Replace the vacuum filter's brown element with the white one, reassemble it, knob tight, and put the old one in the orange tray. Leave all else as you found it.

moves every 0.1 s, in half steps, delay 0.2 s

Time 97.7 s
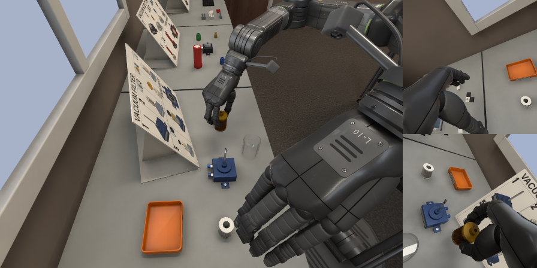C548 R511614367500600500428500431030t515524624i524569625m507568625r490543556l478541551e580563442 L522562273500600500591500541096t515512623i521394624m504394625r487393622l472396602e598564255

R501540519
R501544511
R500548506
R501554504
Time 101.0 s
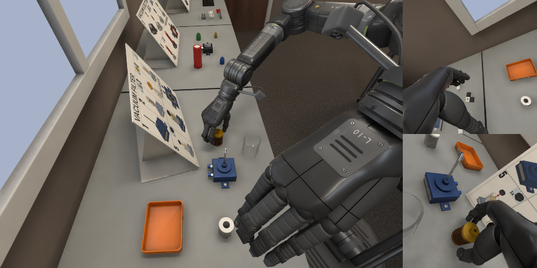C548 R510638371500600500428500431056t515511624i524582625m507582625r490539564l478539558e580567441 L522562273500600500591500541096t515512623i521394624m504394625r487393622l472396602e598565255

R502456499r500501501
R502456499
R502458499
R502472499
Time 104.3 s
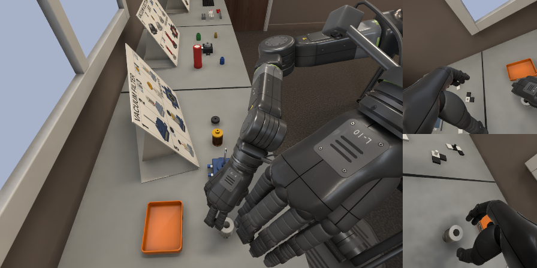C548 R511627295500600500428500431056t515511624i524582625m507582625r490540566l479539559e553576388 L522562273500600500591500541096t515512623i521394624m504394625r487393622l472396602e598564255

R501528496
R501530498t500501500
R501530498
R502528499
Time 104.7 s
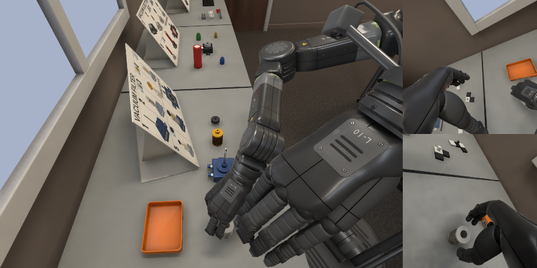C548 R511634294500600500428500431054t515512624i524581625m507581625r490540566l479539559e553580386 L522562273500600500591500541096t515512623i521394624m504394625r487393622l472396602e598564255

R502526501
R502514499
hold
hold
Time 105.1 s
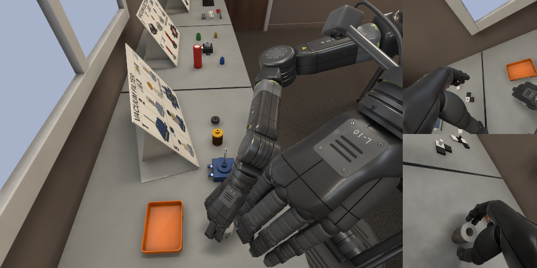C548 R511639294500600500428500431054t515512624i524581625m507581625r490540566l479539559e554582385 L522562273500600500591500541096t515512623i521394624m504394625r487393622l472396602e598564255

hold
R501498498t500505500i500495500m500495500
hold
R501496498t500505500i500495500m500495500
Rt500504500i500495500m500495500
Rt500504500i500495500m500495500
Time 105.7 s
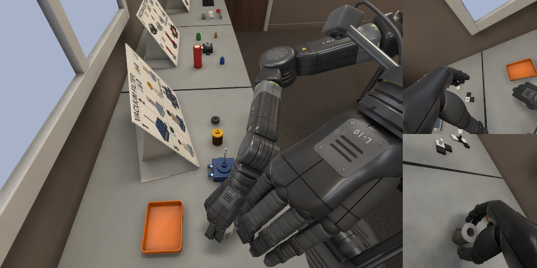C548 R511639293500600500428500431046t515516624i524577625m507577625r490540566l479539559e554582385 L522562273500600500591500541096t515512623i521394624m504394625r487393622l472396602e598564255

R502498499t500504500i500495500m500495500
Rt500504500i500495500m500495500
Rt500504500i500495500m500495500
Rt500499500i500499500m500495500
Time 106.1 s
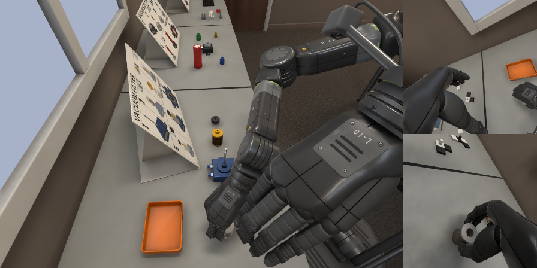C548 R510639293500600500428500431034t515521625i524570626m507569625r490540566l479539559e554582385 L522562273500600500591500541096t515512623i521394624m504394625r487393622l472396602e598564255

Rt500504499i499498499m500499499
Rt501512498i499496499m500497499r500500498l500500498
Rt501519496i499493498m499495498r500500497
Ri499492498m499493497l501500497
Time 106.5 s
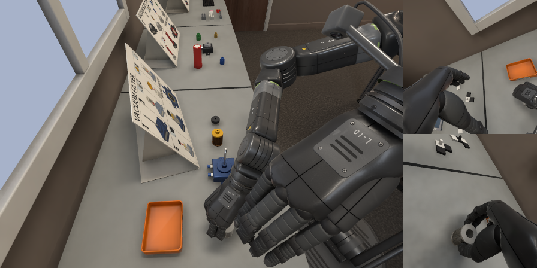C548 R510639293500600500428500431032t515521624i524569625m507568625r490540565l479539559e554582385 L522562273500600500591500541096t515512623i521394624m504394625r487393622l472396602e598564255

Rt501517496i499490498m500491497r500500497
Rr500500497l501501498
Rl500500498
Rr500500497l500500498
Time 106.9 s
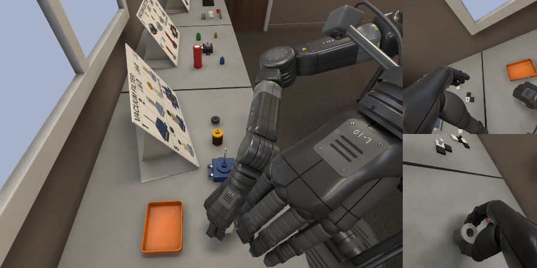C548 R510639293500600500428500431030t515523624i524569625m507568625r490540561l479540555e554582385 L522562273500600500591500541096t515512623i521394624m504394625r487393622l472396602e598564255

hold
R502496499r500501497l500501498
R502486501
R502474501
R502462501r500501498l500501498
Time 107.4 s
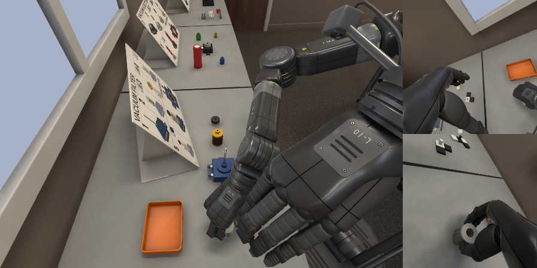C548 R510639293500600500428500431030t515523624i524568625m507568625r490541558l479540553e554582385 L522562273500600500591500541096t515512623i521394624m504394625r487393622l472396602e598564255

R501456502
R501446513
R501438525r499502499l500501500e493466525
R502426538
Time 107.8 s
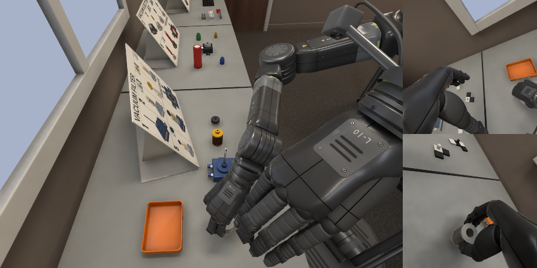C548 R510631294500600499428500431030t515523624i524568625m507568625r490542556l478541551e553579387 L522562273500600500591500541096t515512623i521394624m504394625r487393622l472396602e598564255

R505418549
R507416558
R507426564
R507442564
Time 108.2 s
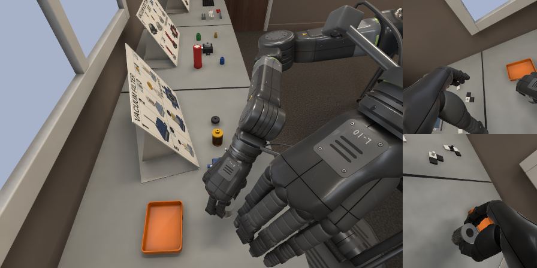C548 R510614305500600499428499431030t515523624i524568625m507568625r490543556l478542551e553571397 L522562273500600500591500541096t515512623i521394624m504394625r487393622l472396602e598564255

R508458562
R507478556
R508490554
R506496554
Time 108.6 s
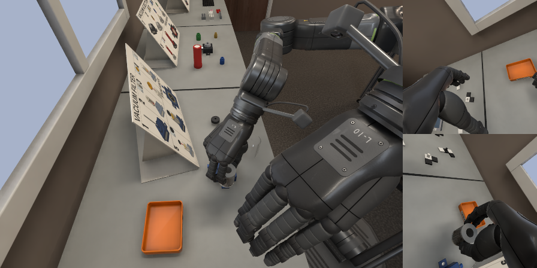C548 R511605318500600499428499431030t515523624i524568625m507568625r490543556l478542551e556567409 L522562273500600500591500541096t515512623i521394624m504394625r487393622l472396602e598564255

R506498554e521490545
R506498552
R506498554
R506498554
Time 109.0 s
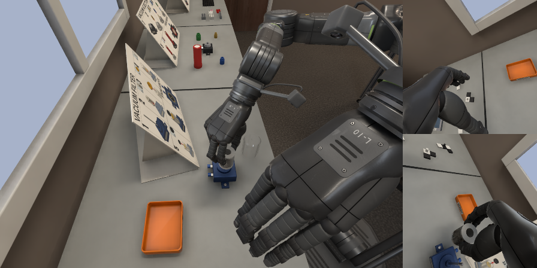C548 R512605328500600500428500431030t515523624i524568625m507568625r490543556l478542551e561565419 L522562273500600500591500541096t515512623i521394624m504394625r487393622l472396602e598564255

R506500552
R505498533
hold
R502498499
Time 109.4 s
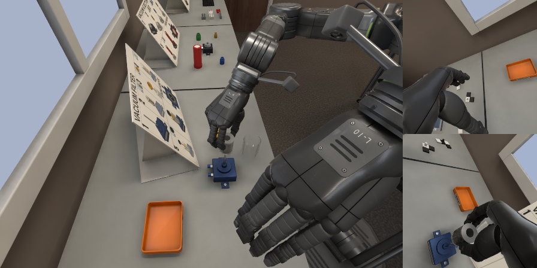C548 R513605339500600499428499431030t515523624i524568625m507568625r490543556l478542551e566565426 L522562273500600500591500541096t515512623i521394624m504394625r487393622l472396602e598565255

R503498497
hold
R502504499
R502512499
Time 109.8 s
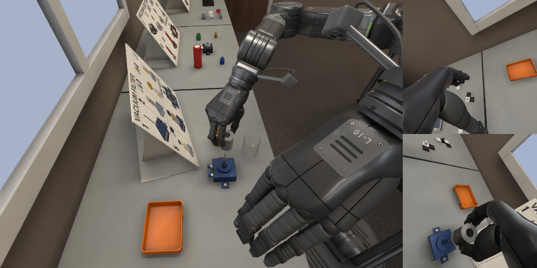C548 R513605339500600500428500431030t515523624i524568625m507568625r490543556l478542551e566565426 L522562273500600500591500541096t515512623i521394624m504394625r487393622l472396602e598565255

R502518499
R504520499
R504524499
R504526501
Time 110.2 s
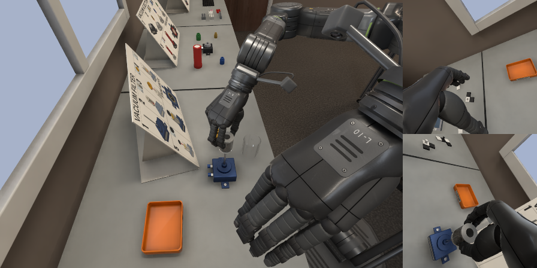C548 R513609339500600500428500431030t515523624i524568625m507568625r490543556l478542551e566566426 L522562273500600500591500541096t515512623i521394624m504394625r487393622l472396602e598565255

R502530501
R502532499
R505534497
R505536497
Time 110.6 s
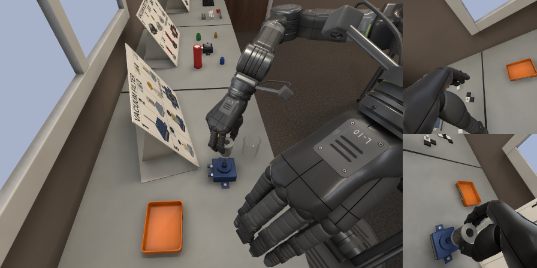C548 R513614340500600500428500431030t515523624i524568625m507568625r490543556l478542551e566568427 L522562273500600500591500541096t515512623i521394624m504394625r487393622l472396602e598564255

R502538499
R504540499
R504526499
hold
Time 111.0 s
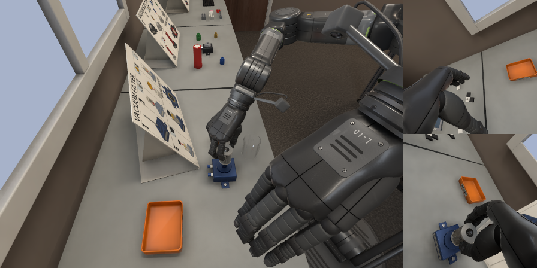C548 R513624339500600500428500431030t515523624i524568625m507568625r490543556l478542551e567571426 L522562273500600500591500541096t515512623i521394624m504394625r487393622l472396602e598565255

hold
hold
R500498500
R498500499
R498502499
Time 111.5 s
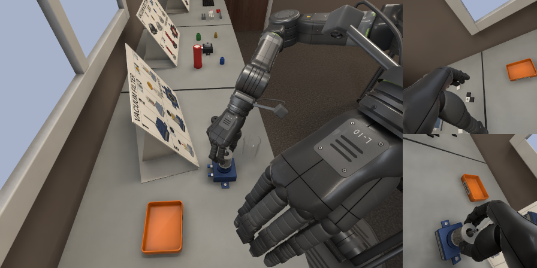C548 R513626339500600500428500431030t515523624i524568625m507568625r490543556l478542551e567572426 L522562273500600500591500541096t515512623i521394624m504394625r487393622l472396602e598565255

hold
R502502499
R504502499
R504504499
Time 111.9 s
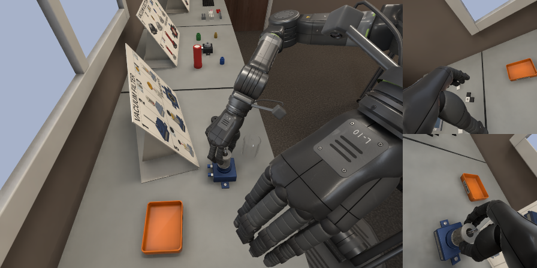C548 R513626339500600500428500431030t515523624i524568625m507568625r490543556l478542551e567572426 L522562273500600500591500541096t515512623i521394624m504394625r487393622l472396602e598564255

R502506499
R502506499e498494499
R502504499e498496499
R502504499
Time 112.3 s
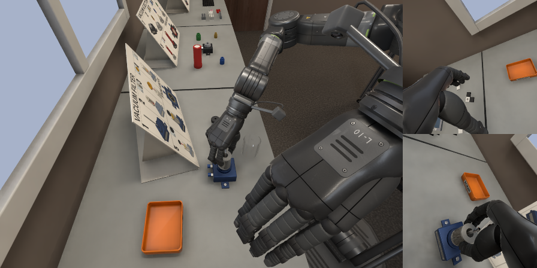C548 R513628339500600500428500431030t515523624i524568625m507568625r490543556l478542551e567572426 L522562273500600500591500541096t515512623i521394624m504394625r487393622l472396602e598565255

R502506499
hold
hold
hold
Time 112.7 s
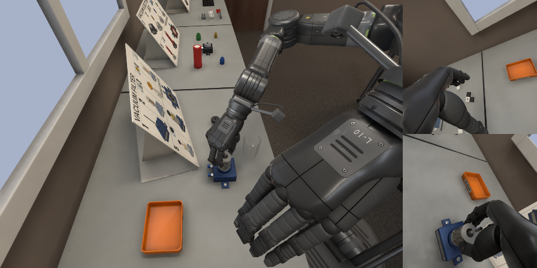C548 R513629339500600499428499431030t515523624i524568625m507568625r490543556l478542551e567572426 L523562273500600500591500541096t515512623i521394624m504394625r487393622l472396602e598565255

Rt502513497i499493498m499494498
Rt500505499i500498499m500498499
Rt500499500i500501500m500501500
Rt500499500i500502500m500502500
Rt500499500i500502500m500502500
Rt500498500i500502500m500502500
Rt500495500i500506500m500506500r500499501l500499501
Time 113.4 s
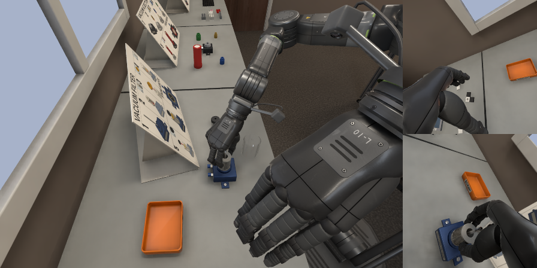C548 R513629339500600500428500431035t515520624i524571625m506570625r490543556l478542551e567572426 L522562273500600500591500541096t515512623i521394624m504394625r487393622l472396602e598565255

Rt500490500i500511500m500511500r500499502l500500503
Rt500493500m500510500r500498506l500499504
Rr500499504l501498506
Rr500499507l501498503
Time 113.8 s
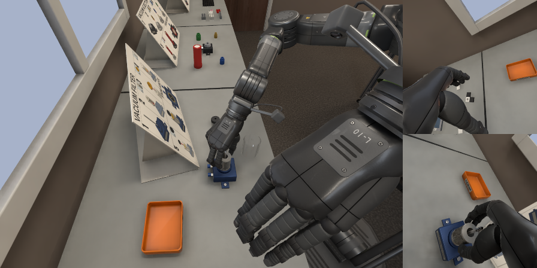C548 R513629339500600500428500431050t515514624i524579625m507578625r490542557l478542553e567572426 L522562273500600500591500541096t515512623i521394624m504394625r487393622l472396602e598565255

Rr500499505l501500502
R502494499l500500502
R504476499
R504454499
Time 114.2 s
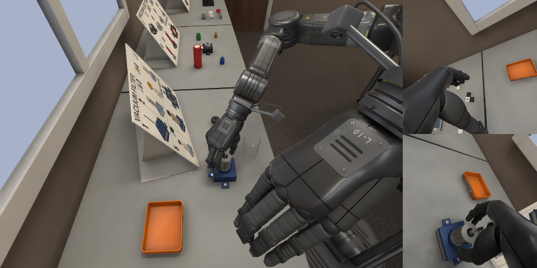C548 R513629339500600500428500431055t515512624i524582625m507582625r490540565l478540558e567572426 L522562273500600500591500541096t515512623i521394624m504394625r487393622l472396602e598565255

R502444499l501499501
R502446499
R502446499
R504448499
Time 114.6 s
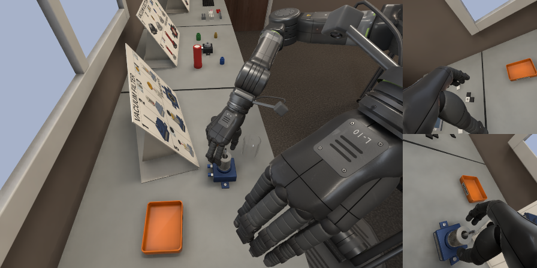C548 R513621339500600500428500431055t515512624i524582625m507582625r490540566l478539559e566569426 L522562273500600500591500541096t515512623i521394624m504394625r487393622l472396602e598565255

R504466499
hold
hold
hold
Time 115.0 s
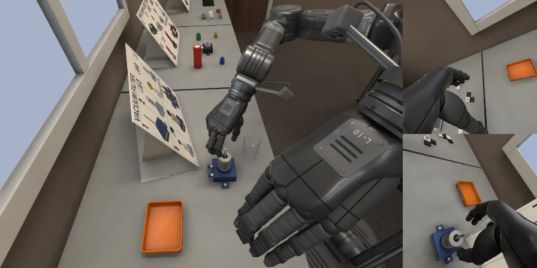C548 R513613339500600500428500431055t515512624i524582625m507582625r490540566l479539559e566567427 L522562273500600500591500541096t515512623i521394624m504394625r487393622l472396602e598565255

R500498529t500505500i500495500m500495500
R498498560
R497500572t500505500i500495500m500495500
R498502568t500504500i500496500m500496500
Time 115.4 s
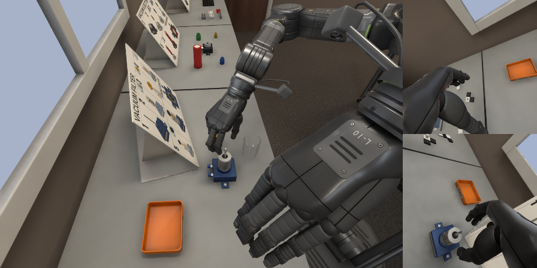C548 R512613347500600500428500431047t515516624i524578625m507577625r490540566l479539559e569567431 L522562273500600500591500541096t515512623i521394624m504394625r487393622l472396602e598565255

R496504559t500503500i499498500m500498500
R496506553t500501500i500498500
R497516549t500504500i500495500m500496500
R499524548t500504500
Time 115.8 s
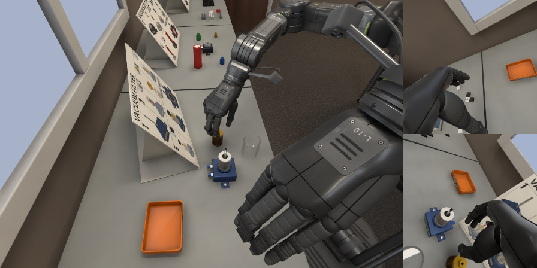C548 R511615360500600499428500431041t515519624i524574625m507575625r490540566l479539559e576565438 L522562273500600500591500541096t515512623i521394624m504394625r487393622l472396602e598565255

R500536546t500501500i499500500m499500500
R500546546t500506499i500498500m500498500l500500499
R501546535t500502500i500499500m500499500l501500500
R500538521t500503500
